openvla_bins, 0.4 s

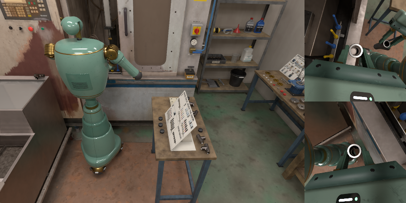R -469 -299 1909, -55 57 60, 24 -59 77, 38. L -552 -462 1971, 55 65 53, 5 61 -79, 37. Base. Camera 1991, 3 -80 -61

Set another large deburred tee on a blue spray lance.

128 128 128 128 128 128 0 139 113 148 127 125 134 62 128 128 128
